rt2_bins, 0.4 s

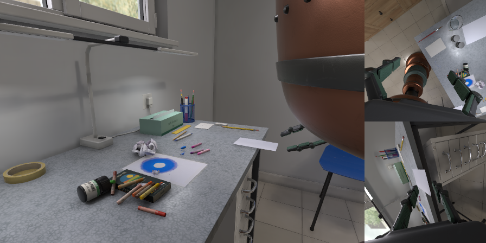R -266 -518 31, 65 -62 -45, -31 32 -89, 45. L 431 -15 366, 0 0 -100, 0 -100 0, 138. Camera 306 67 278, -27 -93 -23, -96 28 -1

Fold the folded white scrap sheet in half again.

0 132 126 113 117 117 129 171 128 128 128 128 128 128 0
